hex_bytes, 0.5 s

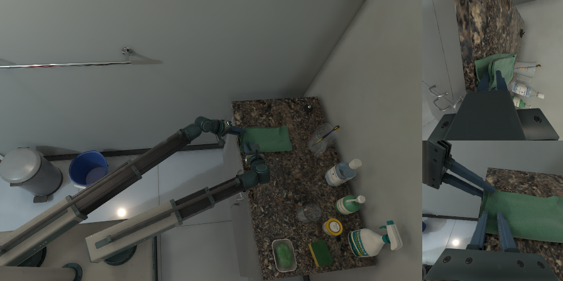R 269 1176 562, -9 56 82, 99 0 11, 22. L 243 1166 626, 84 52 14, 50 -85 18, 15. Camera 2075, 7 90 44, 100 -7 0

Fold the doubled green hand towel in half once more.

800800800800800800BAB81A7E67447938197F5CEC
